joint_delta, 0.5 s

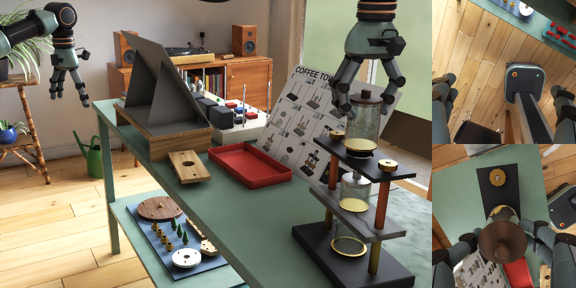R joints 7 65 76 64 -91 -154, 422 -622 312, 0 0 -100, -79 62 0, 49, tips 0 -36 145, 12 29 146, -12 31 146. L joints -4 0 111 0 -106 90, 390 238 194, 0 0 -100, 0 -100 0, 126, tips 0 75 145, 12 -74 147, -12 -74 147. Torso joints 941. Base. Camera -308 -890 525, 72 59 -36, 63 -77 0

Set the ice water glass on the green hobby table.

R501524513524489509485t500520495i500485496m500483496
